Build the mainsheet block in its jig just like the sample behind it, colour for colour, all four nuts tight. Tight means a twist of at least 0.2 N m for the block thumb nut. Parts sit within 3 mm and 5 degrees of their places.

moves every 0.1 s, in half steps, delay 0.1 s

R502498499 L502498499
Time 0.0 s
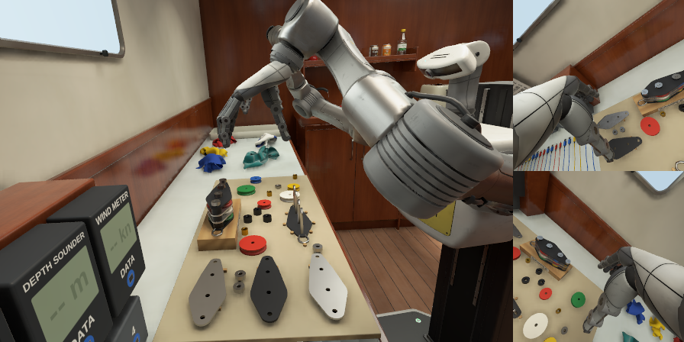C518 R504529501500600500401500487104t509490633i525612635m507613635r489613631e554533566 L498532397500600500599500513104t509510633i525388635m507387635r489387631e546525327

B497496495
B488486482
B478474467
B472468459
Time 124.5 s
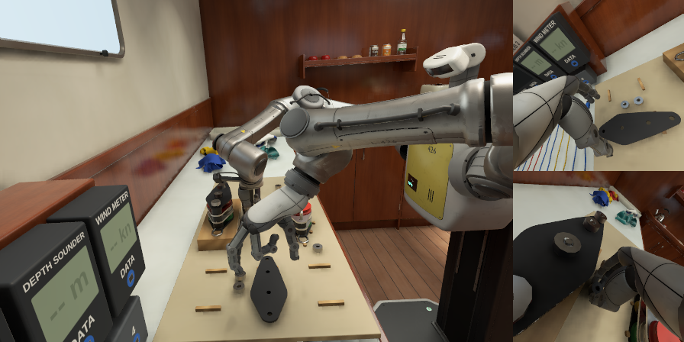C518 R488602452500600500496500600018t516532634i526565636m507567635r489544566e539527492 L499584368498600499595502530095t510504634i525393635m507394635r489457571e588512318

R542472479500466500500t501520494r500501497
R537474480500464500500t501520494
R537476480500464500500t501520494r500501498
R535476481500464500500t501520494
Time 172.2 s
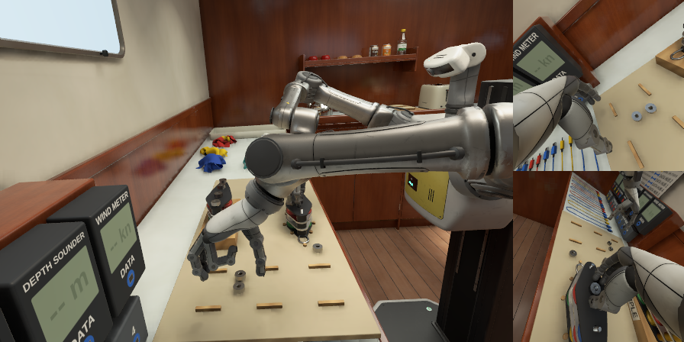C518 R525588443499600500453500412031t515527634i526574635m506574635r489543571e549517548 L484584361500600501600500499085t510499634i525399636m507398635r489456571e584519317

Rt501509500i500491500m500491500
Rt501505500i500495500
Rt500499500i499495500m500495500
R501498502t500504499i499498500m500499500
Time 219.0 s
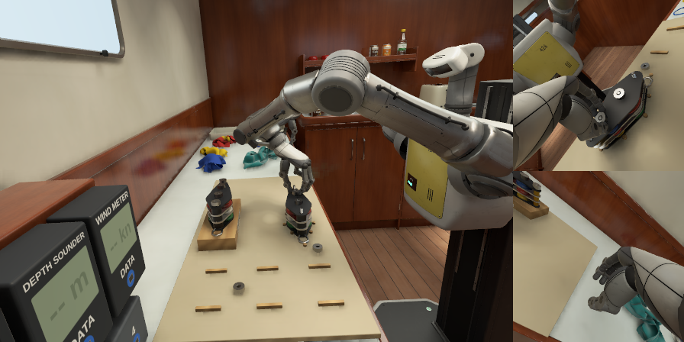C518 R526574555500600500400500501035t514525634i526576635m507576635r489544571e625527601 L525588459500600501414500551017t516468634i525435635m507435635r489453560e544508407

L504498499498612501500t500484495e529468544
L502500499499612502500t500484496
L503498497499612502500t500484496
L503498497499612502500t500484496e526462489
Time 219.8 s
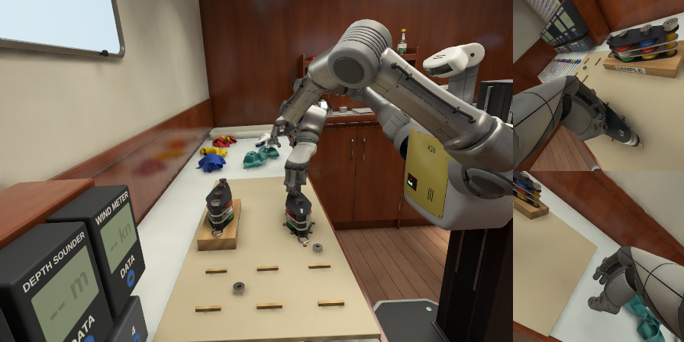C518 R526574555500600500400500501035t514525634i526576635m507576635r489544571e625526601 L525588459501600500559500581017t515468634i525435635m507435635r489453560e554494407

L503498497502612501500t500485496e503492407
L503498497502614501500t500484495
L502500499502612501500t500484495e495522384
L502500499502612499500t500485495m499504498
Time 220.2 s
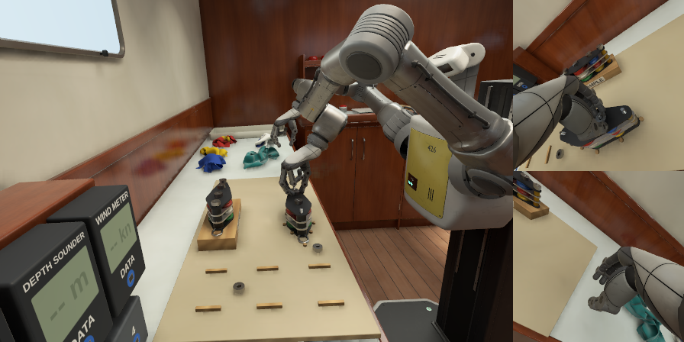C518 R526574555500600500400500501035t514525634i526576635m507576635r489544571e625526601 L525588459500600499599500511017t516468634i525434635m507434635r489453560e555493388

L503498497502610499500t500485495m499505498e492552381
L503498497504576499500t500486496i499507498
L501498498506532500500t499487496i499508498
Lt499487496
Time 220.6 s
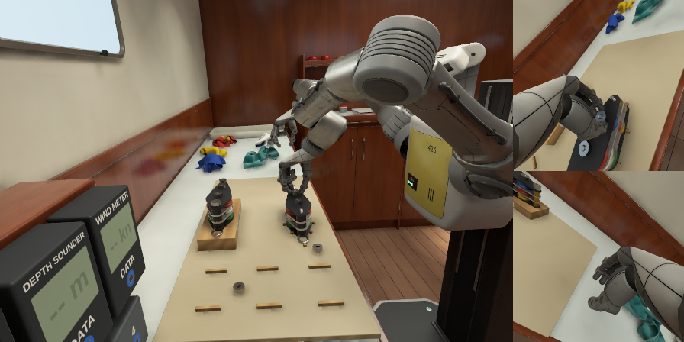C518 R526574555500600500400500501035t514525634i526576635m507576635r489544571e625526601 L525588459500600499582500442017t516466633i526433635m506434635r489453560e553501366

Lt499487496
Lt499487496
L504500499501526498500t499486496
L504500499498564499500t499486496
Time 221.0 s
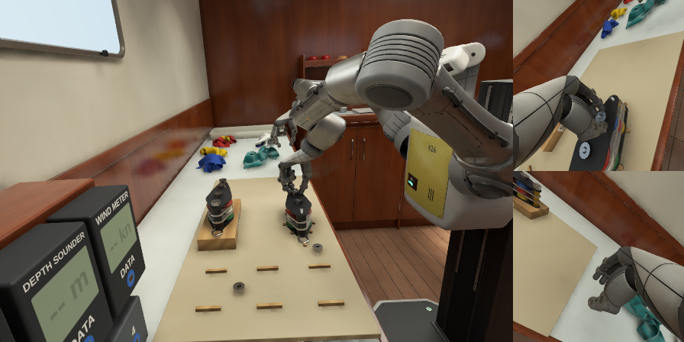C518 R526574555500600500400500501035t514525634i526576635m507576635r489544571e625526601 L525588459500600500580500440017t516467633i526433635m506434635r489453560e553502364

L502498499502574501500t499487496e471598437
L502498499504546499500t499487496
Lt499487496
Lt499488496i498509497
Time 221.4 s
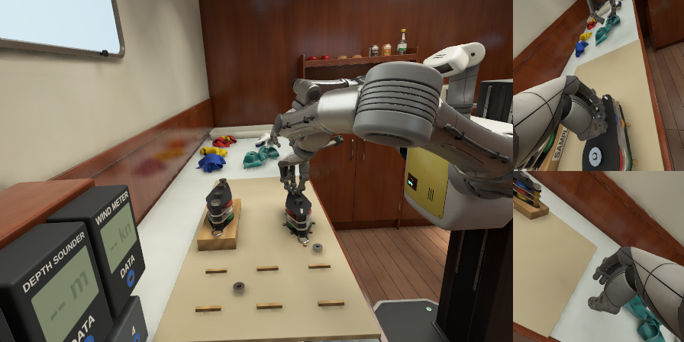C518 R526574555500600500400500501035t514525634i526576635m507576635r489544571e625526601 L525588459500600500549500413017t516466633i526433636m506434635r489453560e550515354

Lt499488496
Lt498491498i499506498m501503499
L502498499t499491498
Lt499496499i499503499m500501499
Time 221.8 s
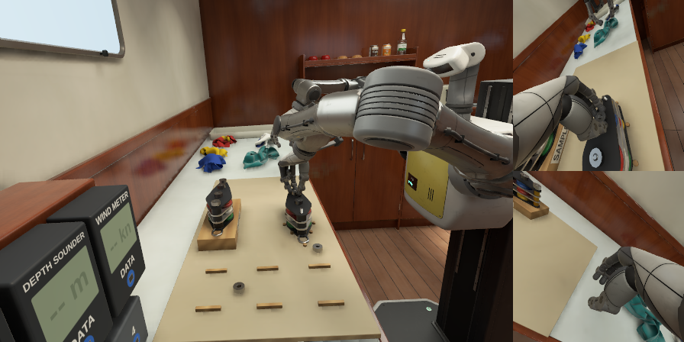C518 R526574555500600500400500501035t514525634i526576635m507576635r489544571e625526601 L525588459500600500549500413017t516467633i526433635m506434635r489453560e549516354

L502496501t500500499i499500500m499500500
Li500499500m499500500
Lt500500499i500499500m500499500
L502498499500474500500t500499500i500499500m500499500
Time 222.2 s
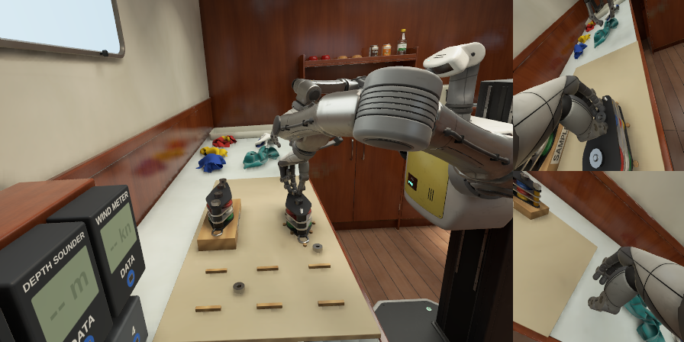C518 R526574555500600500400500501035t514525634i526576635m507576635r489544571e625526601 L525588459500600500549500413020t515469633i526433635m506433635r489453560e549516354

L505498497498438499500t500501500i500498500m500497500
L504496499498416499500t499504500i500496500m500496500
L502496499499400502500i500496500m500496500
L499498498499392502500t500501500m500498500
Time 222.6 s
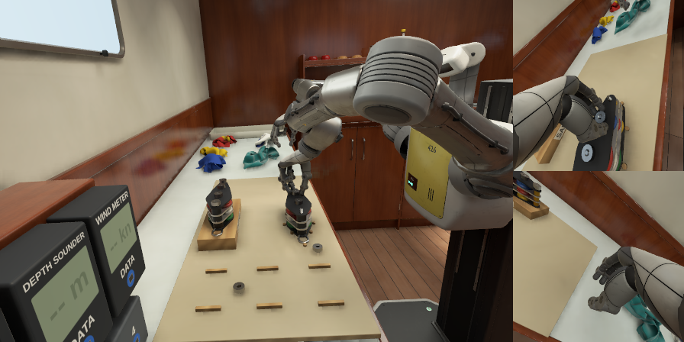C518 R526574555500600500400500501035t514525634i526576635m507576635r489544571e625526601 L526588460502600500577499437024t515470633i526430635m506430635r489453560e552505362

L499498498499390504500t500500501i500497500m500497500r500502504e503452622
L501498498497388503500r500501505
L502496499496388501500t500501501i500499500r500501506e503482624
L503498497496388501500r500501506
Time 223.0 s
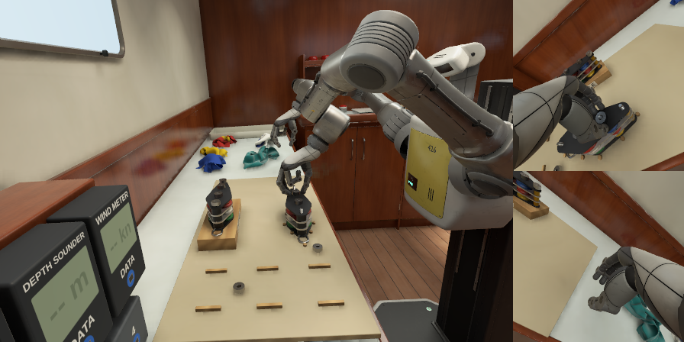C518 R526574555500600500400500501035t514525634i526576635m507576635r489544571e625526601 L525588459501600502599499512030t515472634i526426635m506426635r489455563e553495385

L503498497498388501500m501500500r500501505
L503498497498388501500r500502504
L503500497498390499500e487528571
L502500499498390499500
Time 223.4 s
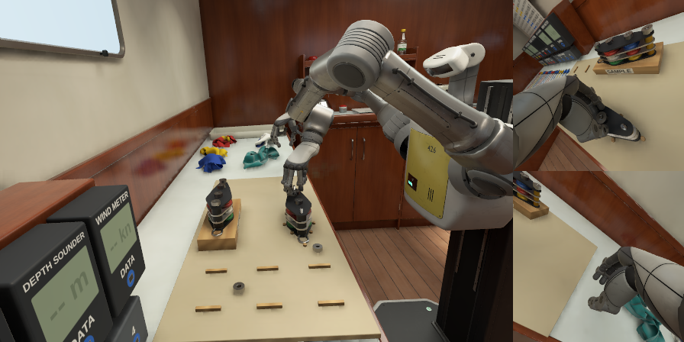C518 R526574555500600500400500501035t514525634i526576635m507576635r489544571e625526601 L525588459500600501559499581031t515473634i526426635m507426635r489456570e552497405

L502500499498390499500r500500501
L501500496498390499500
L501500496500390500500e476542503
L502498499501388498500
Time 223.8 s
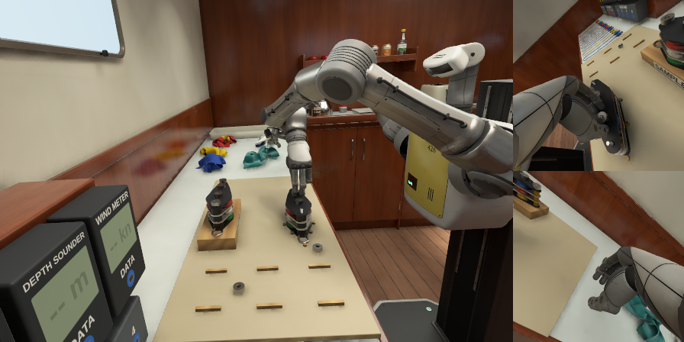C518 R526574555500600500400500501035t514525634i526576635m507576635r489544571e625526601 L525588459499600500481500598031t515473634i526426635m507426635r489457571e548504412

L502498499501388498500
L501498496500390500500e479522458
L501500496502390501500
L503498497502390499500
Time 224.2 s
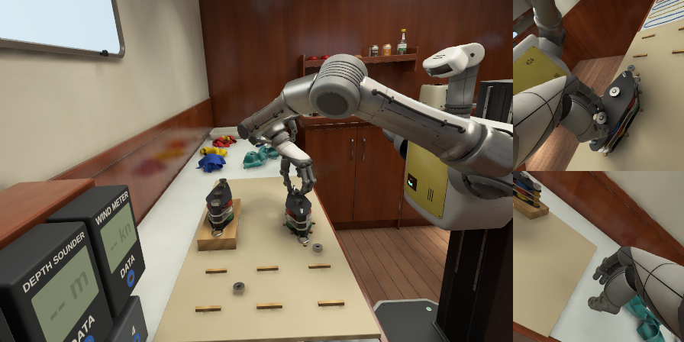C518 R526574555500600500400500501035t514525634i526576635m507576635r489544571e625526601 L525588459499600499415500553031t515473634i526426635m507426635r489456571e543510407

L501498496502390499500e501496421
L501498498502388499500
L502498499502388499500
L501498496504388501500e529468410
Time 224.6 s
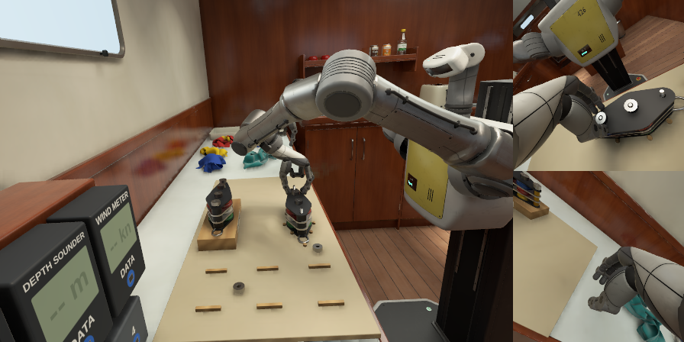C518 R526574555500600500400500501035t514525634i526576635m507576635r489544571e625527601 L525588460500600499403499474031t515473634i526426635m507426635r489456571e544508391

L501496496504388501500
L503496497504388501500
L501496498504388501500
L501496498502390501500
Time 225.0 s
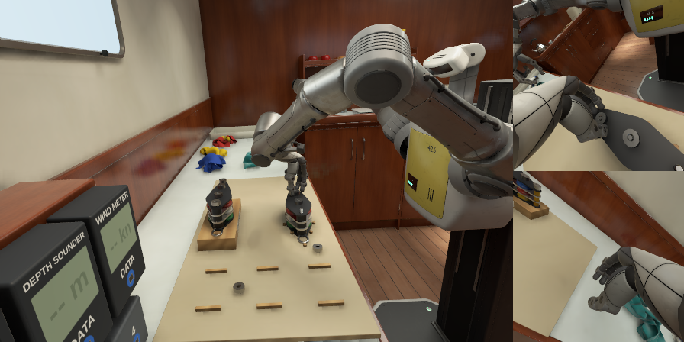C518 R526574555500600500400500501035t514525634i526576635m507576635r489544571e625526601 L525588460500600499453499412031t515473634i526426635m507426635r489456571e552500374

L502496499502390501500
L502498499501388502500
L502498499501388502500
L502498499501388502500
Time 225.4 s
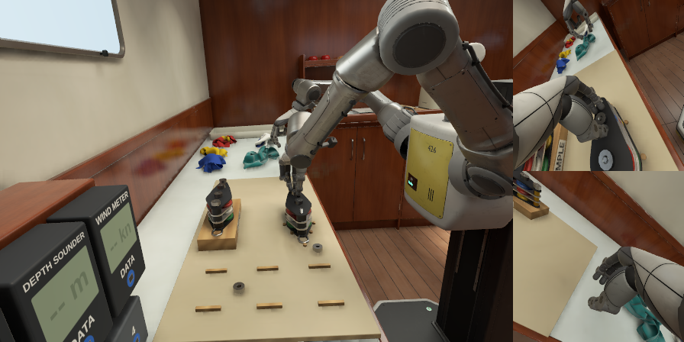C518 R526574555500600500400500501035t514525634i526576635m507576635r489544571e625526601 L525588460501600499533499405031t515473634i526426635m507426635r489456571e564486373

L501498498499390502500e568432622
L499496496499390504500e564448630
L500498494497388503500e554468627
L502500492497388503500e533490612
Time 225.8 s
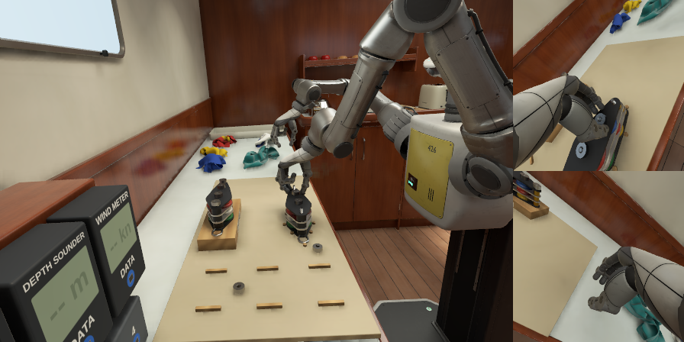C518 R526574555500600500400500501035t514525634i526576635m507576635r489544571e625526601 L525588460502600502591499459031t515473634i526426635m507426635r489456571e577472396

L502500494497388503500e500514584
L504500495496388501500e472530565
L506502493496388499500
L507502496496390499500
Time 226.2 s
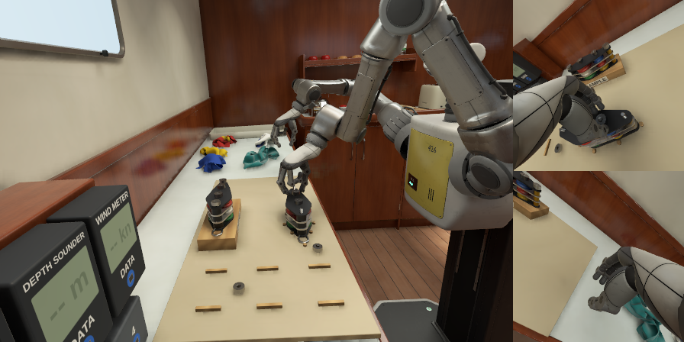C518 R526574555500600500400500501035t514525634i526576635m507576635r489544571e625526601 L524588459500600502592500540031t515473634i526426635m507426635r489456571e578474412

L508500500496390499500
L508500500496404499500
L504500499498444499500
hold
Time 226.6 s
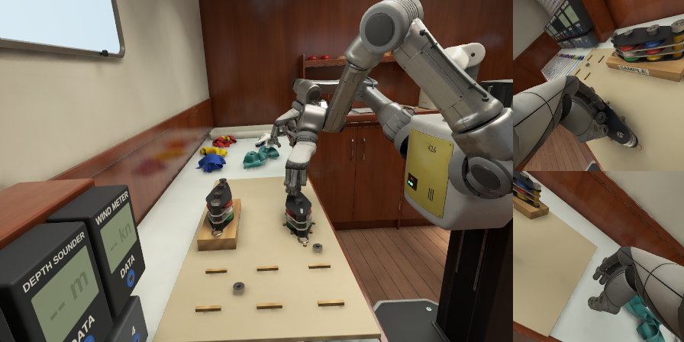C518 R526574555500600500400500501035t514525634i526576635m507576635r489544571e625526601 L525588459499600501537500593031t515473634i526426635m507426635r489456571e575480427

L503498497
hold
Lt501497500i500503500m500502500
Lt501493500i500506500m500506500
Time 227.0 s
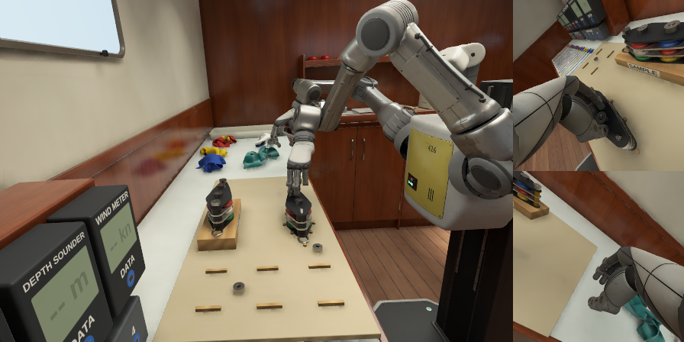C518 R526574555500600500400500501035t514525634i526576635m507576635r489544571e625526601 L525588459499600500530500595031t515473634i526426635m507426635r489456571e575481429

L501500498t502491500i500509500m500509500
Lt501495500i500506500m500505500
L503500497500498500500t500501500i500506500m500505500
Lt501494498i499502499m499502499r500500499
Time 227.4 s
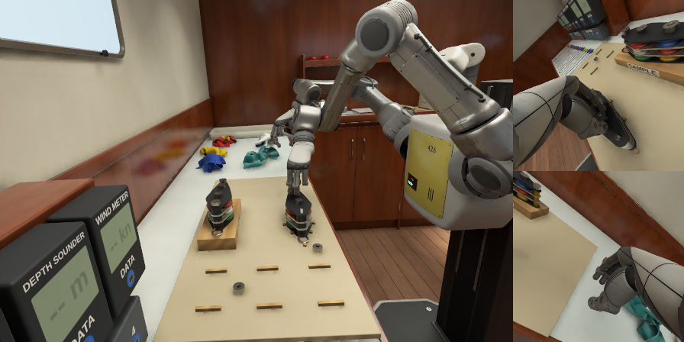C518 R526574555500600500400500501035t514525634i526576635m507576635r489544571e625526601 L525588459499600500530500595019t515468635i526433636m507432636r489456571e575481429

Lt501487496i499505498m499504498r500500497
Lt502481494i498506497m499506497
Lt502482495i499507497r500500497
Lt501483495i498508497r500500497
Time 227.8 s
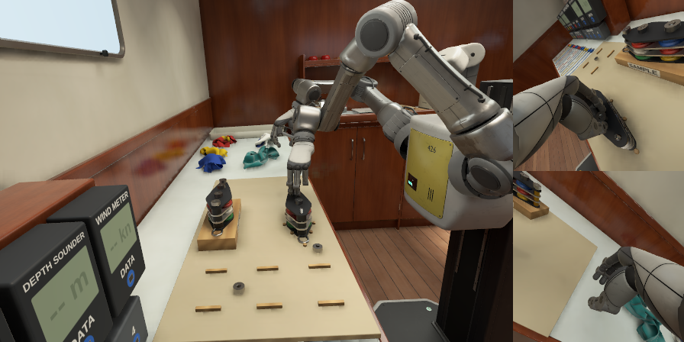C518 R526574555500600500400500501035t514525634i526576635m507576635r489544571e625526601 L525588459500600500529500596017t516467634i526433635m506434635r489456569e575482429

L501498496500514500500t501484496r500500497
L499498496500554500500t501484496r500500497
L499498496500592500500t501484495i499508498r500499497
L501496496500608500500t501483495r500499497
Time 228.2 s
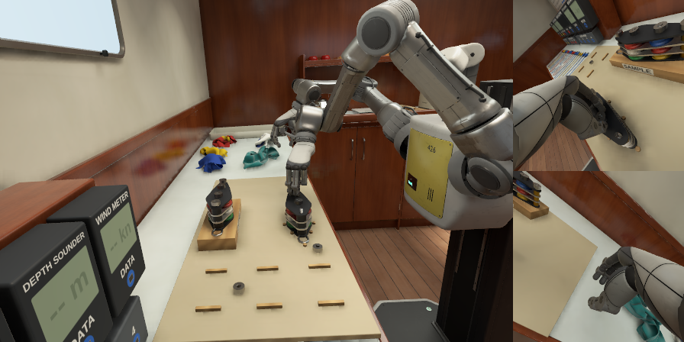C518 R526574555500600500400500501035t514525634i526576635m507576635r489544571e625526601 L525588459500600500545500589017t516467634i525434635m506434635r489456565e576480426

L501498498502610501500t501483495r500499497
L501498498502610501500t501483495e466498377
R501498498 L502498499502610501500t501483495r500499498
L501498498502610499500t501483495
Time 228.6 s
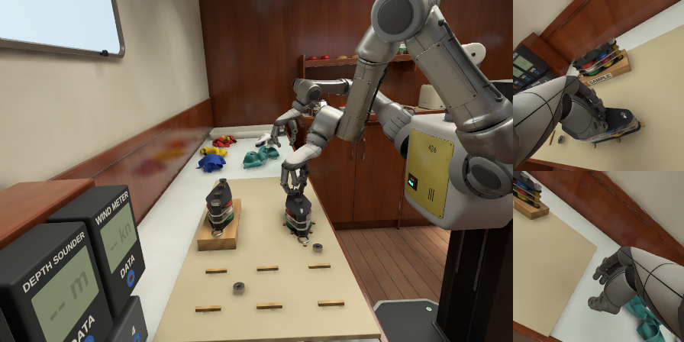C518 R526574555500600500400500501035t514525634i526576635m507576635r489544571e625526601 L525588459500600499595500530017t516467634i526434635m506434635r489455562e574475407

L502498499502610499500t501483495r500499499
L502498499504612501500t500484495r499499499e465548373
L502498499504612499500t500483495
L502498499502610499500t500483495
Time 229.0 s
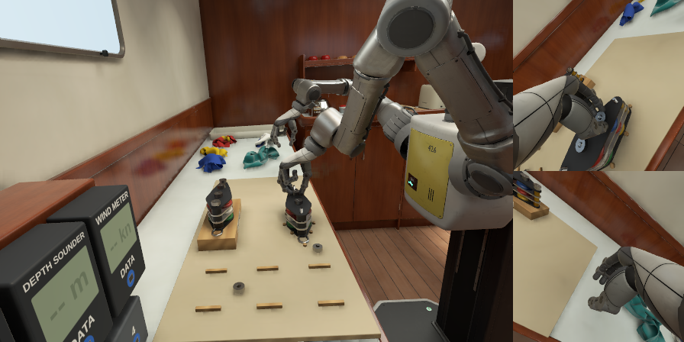C518 R526574555500600500400500501035t514525634i526576635m507576635r489544571e625526601 L525588459500600499587500451017t516467634i526434635m506434635r489454560e566483379

L502498501502612499500t500483495
L502496501504612499500t500484495e501488544
L504496501504610501500t500484495e481506551
L504496501501610498500t500483494i499505498e452538529
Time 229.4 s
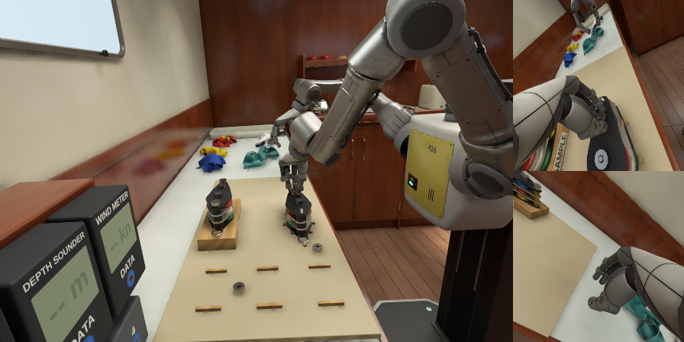C518 R526574555500600500400500501035t514525634i526576635m507576635r489544571e625526601 L525588460500600500524500403017t516468635i525435635m506435635r488454560e566483378

L504496499501612498500t500482494m501504498e428570510
L503498497499610498500t500481494i499503499m501502499e420592503
L503498497499610498500t500481495e419602513
L501498496498610499500t500482495
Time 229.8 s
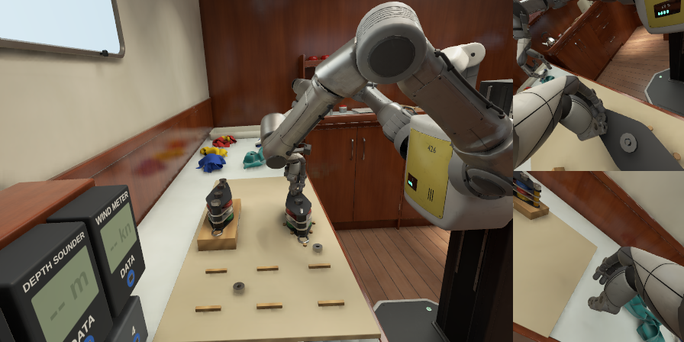C518 R526574555500600500400500501035t514525634i526576635m507576635r489544571e625527601 L526588460499600501446500416017t515468634i525436635m507435634r488454560e554495380

L502498499498610499500t500482495m500504499
L504498499498610499500t500483495i499506498m499506498
L504498499498610499500t499484495
L504500499498610499500t499483495
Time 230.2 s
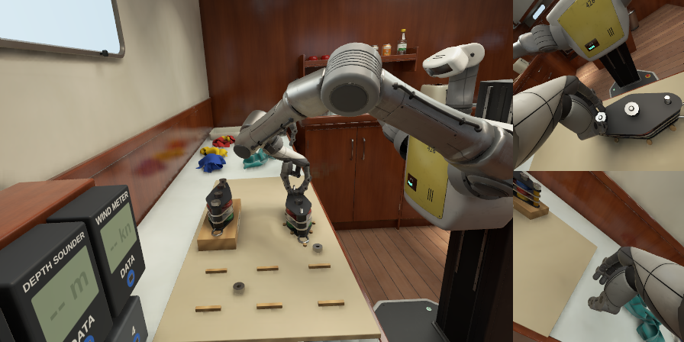C518 R526574555500600500400500501035t514525634i526576635m507576635r489544571e625527601 L525588459499600501402499482017t516467634i525434635m507434635r488454560e544507392

L504498499496612499500t499483495e502510584
L504498499496610501500t499483495e517488582
L504498499498610501500t499483495
L505498497498610501500t499483495e524476547
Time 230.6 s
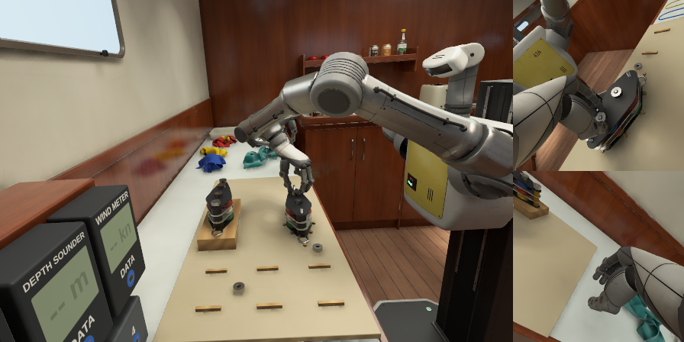C518 R526574555500600500400500501035t514525634i526576635m507576635r489544571e625526601 L525588459500600501419500559017t516467634i525434635m506434635r488454560e545508408

L505498497498612501500t499483495
L505498497498612501500t499483495e526464516
L503498497498610499500t499483495
L503498497500610500500t499483495
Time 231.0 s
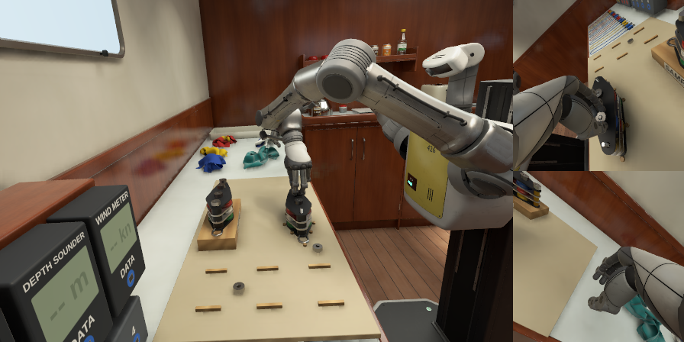C518 R526574555500600500400500501035t514525634i526576635m507576635r489544571e625526601 L525588459500600500488500599017t516467634i525434635m506434635r488454560e550501414

L503498497499612502500t499483495
L504496495499610502500t498483495
L503498497499610502500t498483495
L501498496500610500500t498483495
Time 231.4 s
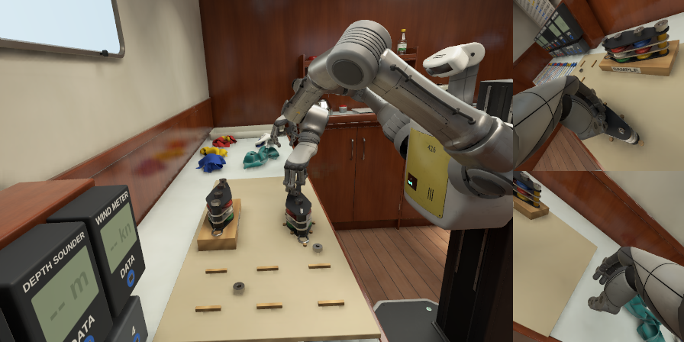C518 R526574555500600500400500501035t514525634i526576635m507576635r489544571e625526601 L525588459500600500564500577017t516467634i525434635m506434635r488454560e553495406

L501498496500612500500t498483495
L501498496500612500500t498483495e499512391
L501498496502598501500t498483495
L501496496501556502500t498484495
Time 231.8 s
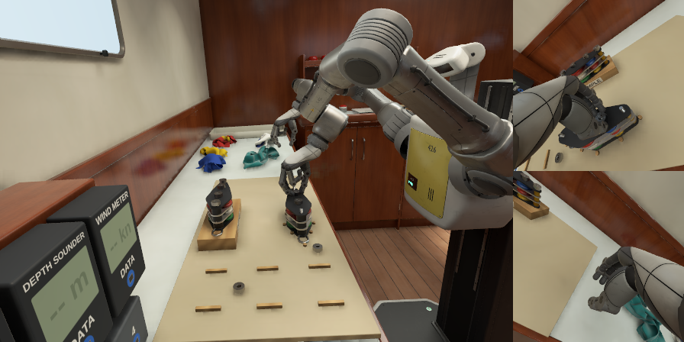C518 R526574555500600500400500501035t514525634i526576635m507576635r489544571e625526601 L525588460501600499600499506017t516467634i525434635m506434635r488454560e553494386

Lt498484494
Lt498484494i499507498
Lt497484495
L501498496502514499500t497484495
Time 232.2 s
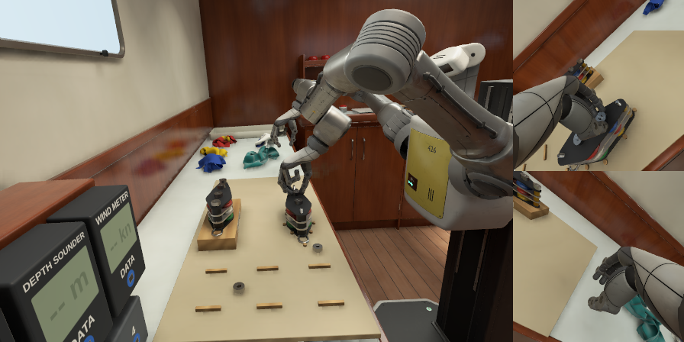C518 R526574555500600500400500501035t514525634i526576635m507576635r489544571e625526601 L525588460499600499598500482017t516467634i525434635m506434635r488454560e553496378

L501498498501554498500t497484495
L501498498500578500500t497484495e494540421
L501496496502554501500t497484495
L501496498502520501500t497484495
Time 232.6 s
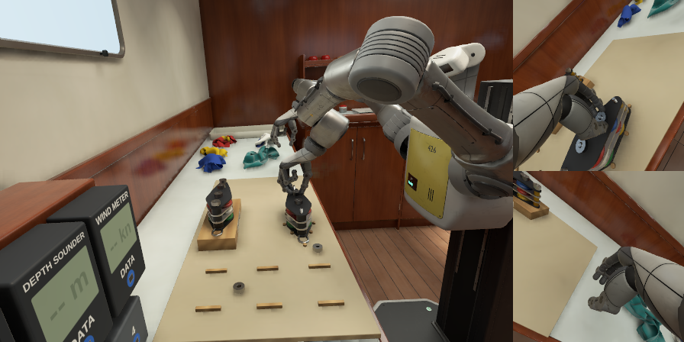C518 R526574555500600500400500501035t514525634i526576635m507576635r489544571e625526601 L525588459500600499587500452017t516467634i526434635m506434635r488454560e553501368

Lt497484495
Lt497484495
Lt497488497i499505499m500504498
Lt499496499i500502499m500502499
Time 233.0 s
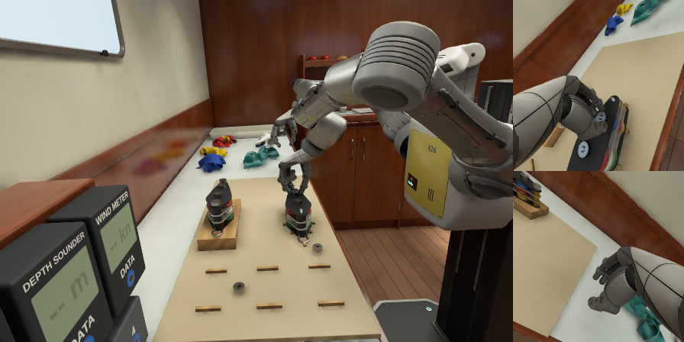C518 R526574555500600500400500501035t514525634i526576635m507576635r489544571e625527601 L525588459500600500583500444017t516467634i526434635m506434635r488454560e553502365

L502496499t500501500i500500499m500499500
Li500499500
L503496497t500501500m500499500
L503494497i500499501m500499500
L502494499500494500500t500502500i500497500m500497500
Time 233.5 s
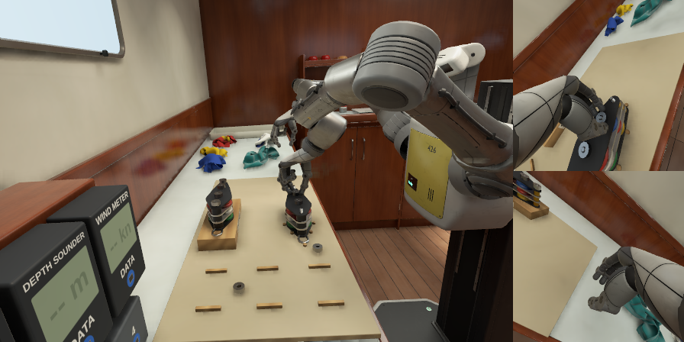C518 R526574555500600500400500501035t514525634i526576635m507576635r489544571e625526601 L525588459500600500583500444021t515469634i526432635m506432635r488454560e553502365

L502496499500462500500t499505500i500495500m500494500r500501503
L502498499500426500500t499504500i500495500r500501505e504460576
L502498499500410500500r501501506
L502498499498406501500r501501506
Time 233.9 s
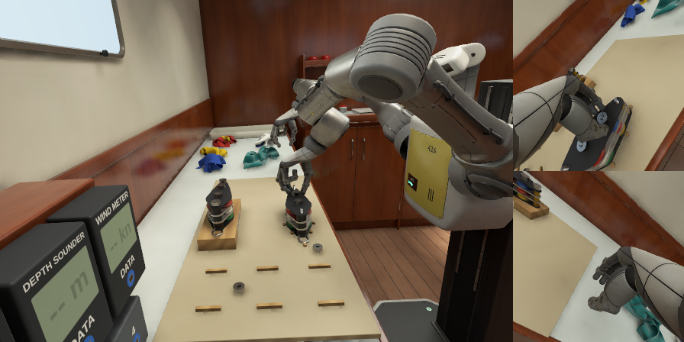C518 R526574555500600500400500501035t514525634i526576635m507576635r489544571e625527601 L525587459501600501595500469029t515473634i526427636m506427635r488454563e554498373

L501498498498406501500m501499500r500501505e502478607
L501498498498412501500r500502505
L502498499498444501500r500501503
L503500497498480501500
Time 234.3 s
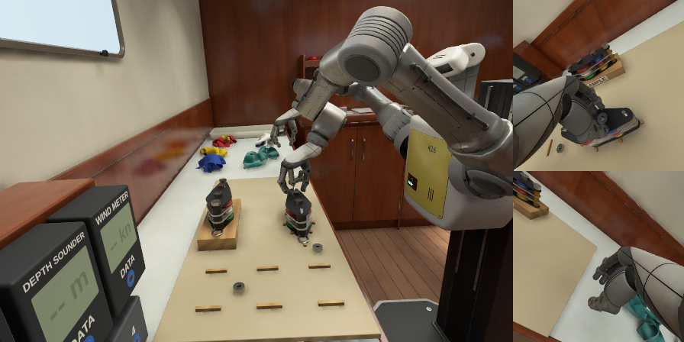C518 R526574555500600500400500501035t514525634i526576635m507576635r489544571e625526601 L525587459500600501593500536031t515473634i526426636m507426635r489456570e554493393

hold
L503498497500500500500
Lt500498500i500503500m500502500
Lt501495500i500506500m500505500
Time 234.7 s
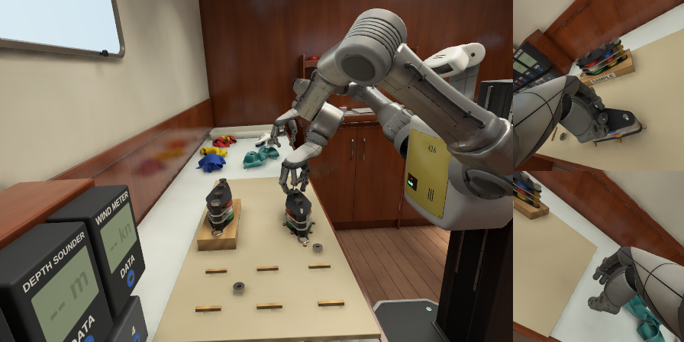C518 R526574555500600500400500501035t514525634i526576635m507576635r489544571e625526601 L525587459500600500590500544031t515473634i526426636m507425635r489457571e554493396

Lt501495500i500506500
Lt501495500i500506500m500505500
Lt501496500i500506500m500505500
Lt500499500i500507500m500505500
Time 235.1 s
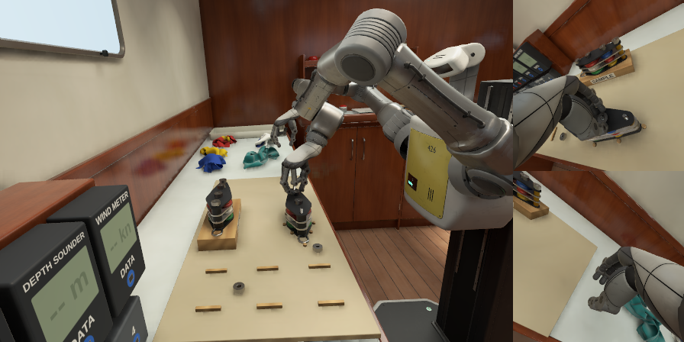C518 R526574555500600500400500501035t514525634i526576635m507576635r489544571e625526601 L525587459500600500590500544021t515468634i526432636m507431635r489457571e554493396

Lt500501500i499501499m500505500
L502500499m500505500
Lt500497499i499505498m500501499
Lt501490498i499509498m499503498r500500499
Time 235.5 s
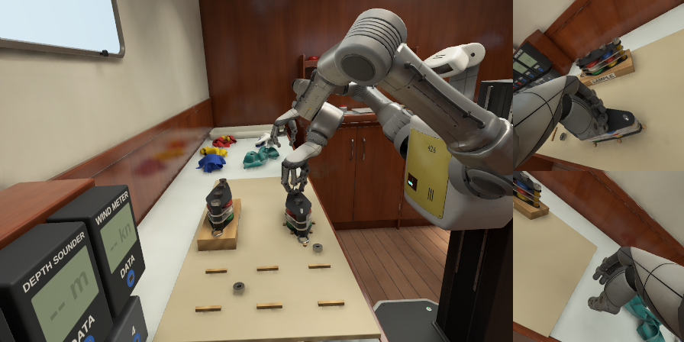C518 R526574555500600500400500501035t514525634i526576635m507576635r489544571e625526601 L525587459500600500590500544018t515469635i526434636m507435636r489457571e554493396

L502500499t501491498r500500498
L502504499t501492498
L502508499t500493498r500500498
L502512499t500493498
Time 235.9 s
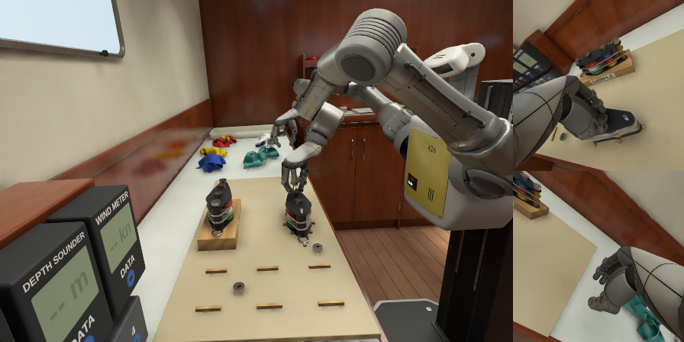C518 R526574555500600500400500501035t514525634i526576635m507576635r489544571e625526601 L525587459500600500590500544015t516467634i526435636m506436635r489457569e554493396

L502516499t500493498
Lt500492498
Lt500490498r500499499
Lt500488497i498508498m500504499
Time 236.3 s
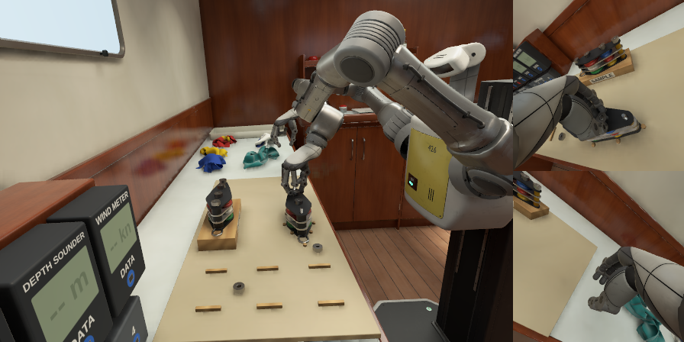C518 R526574555500600500400500501035t514525634i526576635m507576635r489544571e625526601 L525589459500600500590500544017t515468634i526435636m506436635r489457568e553494396

Lt501489498i498508498m500504499r500499499
Lt501489497i499507498m500504498r500500499
Lt501489497i499508497m501505498
Lt501489496r500500499
